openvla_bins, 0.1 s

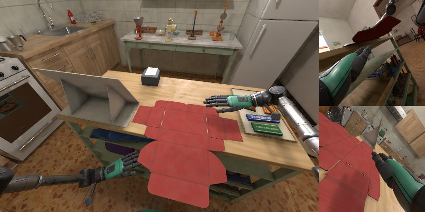R 315 41 620, -31 57 76, -92 -38 -9, 30, tips 56 104 74, 26 143 96, 4 153 102, -17 145 98, -40 123 85. L -123 338 616, 75 40 52, -60 74 29, 29, tips 55 -104 74, 27 -143 97, 4 -154 102, -18 -144 98, -40 -123 85. Base. Head 4 39. Camera 1337, -1 -72 -69

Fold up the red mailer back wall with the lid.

128 136 136 128 128 128 79 128 128 128 128 128 128 128 128 128 128 128 128 128 128 128 141 126 126 129 129 127 79 128 128 128 128 128 128 128 128 128 128 128 128 128 128 128 128 128 128 128 128
